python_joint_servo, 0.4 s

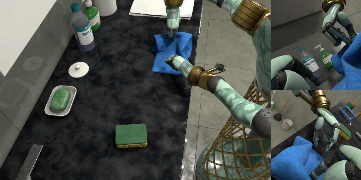R joints 127 132 84 115 -75 -103 -53, 182 -393 73, -6 -6 -100, 71 70 -9, 2, tips 11 24 105, 15 39 104, 5 38 53. L joints 79 -23 63 81 -25 33 -48, 256 -306 44, 0 -69 -72, -38 66 -64, 11, tips 13 -23 105, 12 -56 106, 5 -37 63. Torso joints 705. Camera 641 166 724, -26 -53 -81, -85 53 -7
right.servo_j([2.225, 2.305, 1.462, 2.009, -1.313, -1.798, -0.930])
right.gripper.move(0.002)
right.move_thumb(0.011, 0.024, 0.105)
right.move_index(0.015, 0.039, 0.104)
right.move_middle(0.005, 0.038, 0.053)
left.servo_j([1.374, -0.400, 1.104, 1.420, -0.432, 0.579, -0.834])
left.gripper.move(0.011)
left.move_thumb(0.013, -0.023, 0.105)
left.move_index(0.012, -0.056, 0.106)
left.move_middle(0.005, -0.037, 0.063)
torso.move(0.705)

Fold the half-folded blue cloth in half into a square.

right.servo_j([2.225, 2.305, 1.464, 2.009, -1.311, -1.799, -0.929])
right.gripper.move(0.000)
right.move_thumb(0.013, 0.034, 0.103)
right.move_index(0.016, 0.030, 0.101)
right.move_middle(0.005, 0.037, 0.053)
left.servo_j([1.197, -0.398, 1.154, 1.304, -0.511, 0.496, -0.940])
left.gripper.move(0.010)
left.move_middle(0.005, -0.037, 0.062)
